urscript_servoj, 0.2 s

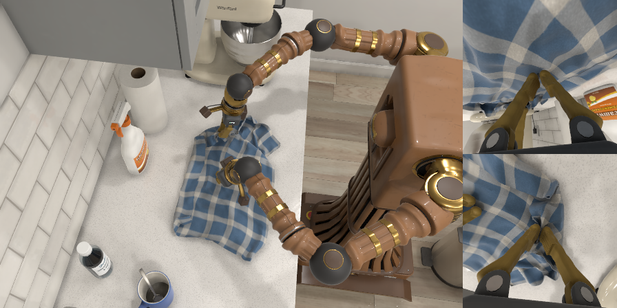R joints 100 2 79 55 97 75 41, 608 12 47, 21 8 -97, 21 -98 -4, 2. L joints 84 41 96 91 -98 -61 6, 590 145 17, 37 -36 -86, 70 71 1, 3. Torso joints 359. Camera 487 723 1118, 7 -51 -86, -99 -14 0
servoj([1.7451, 0.0358, 1.3751, 0.9645, 1.6910, 1.3100, 0.7138]) # right
rq_move(249) # right
servoj([1.4702, 0.7177, 1.6769, 1.5930, -1.7151, -1.0663, 0.0996]) # left
rq_move(247) # left
set_torso([0.359])

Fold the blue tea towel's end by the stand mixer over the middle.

servoj([1.7545, 0.0388, 1.3789, 0.9580, 1.6924, 1.3187, 0.6623]) # right
rq_move(241) # right
servoj([1.4561, 0.7105, 1.6679, 1.5787, -1.7191, -1.0587, 0.0935]) # left
rq_move(237) # left
